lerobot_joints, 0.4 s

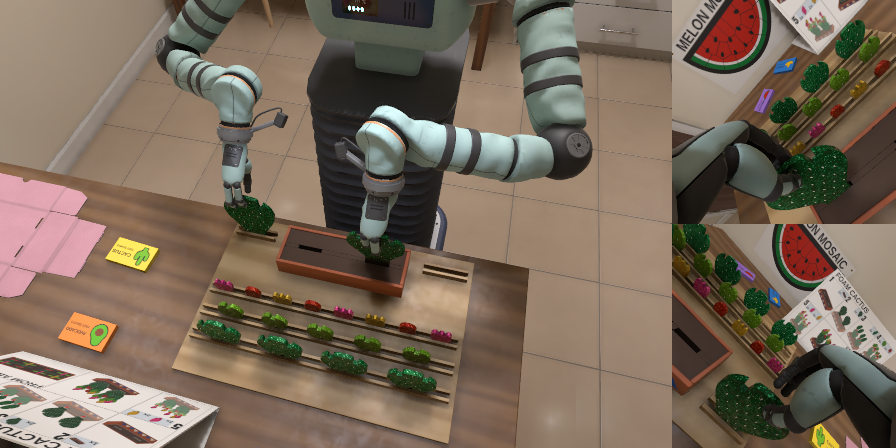R joints 16 45 -31 134 52 -107 87, 380 -202 152, 0 0 -100, 100 1 0, 20, tips 13 23 104, 18 56 105, 4 56 106. L joints 52 32 -53 112 81 -127 118, 431 71 180, -21 1 -98, -98 -6 21, 5, tips 13 -31 104, 18 -47 105, 4 -49 105. Torso joints 321. Base. Camera 899 179 934, -53 -20 -83, -27 96 -6
{"right_j1.pos": 15.6, "right_j2.pos": 45.3, "right_j3.pos": -31.2, "right_j4.pos": 134.1, "right_j5.pos": 51.7, "right_j6.pos": -106.7, "right_j7.pos": 86.7, "right_grip.pos": 25, "right_thumb_x.pos": 12.7, "right_thumb_y.pos": 22.8, "right_thumb_z.pos": 104.2, "right_index_x.pos": 17.6, "right_index_y.pos": 55.8, "right_index_z.pos": 105.1, "right_middle_x.pos": 3.6, "right_middle_y.pos": 55.9, "right_middle_z.pos": 105.7, "left_j1.pos": 52.2, "left_j2.pos": 32.0, "left_j3.pos": -52.7, "left_j4.pos": 111.6, "left_j5.pos": 80.7, "left_j6.pos": -126.6, "left_j7.pos": 118.2, "left_grip.pos": 6, "left_thumb_x.pos": 12.9, "left_thumb_y.pos": -30.8, "left_thumb_z.pos": 104.0, "left_index_x.pos": 18.0, "left_index_y.pos": -47.2, "left_index_z.pos": 104.9, "left_middle_x.pos": 3.6, "left_middle_y.pos": -48.7, "left_middle_z.pos": 104.6, "t1.pos": 321.3, "forward.pos": 0.0, "left.pos": 0.0, "turn_left.pos": 0.0}

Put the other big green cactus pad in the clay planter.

{"right_j1.pos": 14.2, "right_j2.pos": 44.9, "right_j3.pos": -32.8, "right_j4.pos": 132.0, "right_j5.pos": 47.4, "right_j6.pos": -102.5, "right_j7.pos": 84.8, "right_grip.pos": 13, "right_thumb_x.pos": 12.8, "right_thumb_y.pos": 26.9, "right_thumb_z.pos": 104.2, "right_index_x.pos": 17.6, "right_index_y.pos": 51.6, "right_index_z.pos": 105.1, "right_middle_x.pos": 3.6, "right_middle_y.pos": 48.8, "right_middle_z.pos": 104.9, "left_j1.pos": 52.5, "left_j2.pos": 31.0, "left_j3.pos": -53.9, "left_j4.pos": 109.6, "left_j5.pos": 80.0, "left_j6.pos": -127.4, "left_j7.pos": 120.2, "left_grip.pos": 0, "left_thumb_x.pos": 13.6, "left_thumb_y.pos": -33.7, "left_thumb_z.pos": 103.1, "left_index_x.pos": 17.8, "left_index_y.pos": -44.8, "left_index_z.pos": 104.1, "left_middle_x.pos": 3.6, "left_middle_y.pos": -47.4, "left_middle_z.pos": 104.1, "t1.pos": 321.3, "forward.pos": 0.1, "left.pos": 0.1, "turn_left.pos": 0.0}
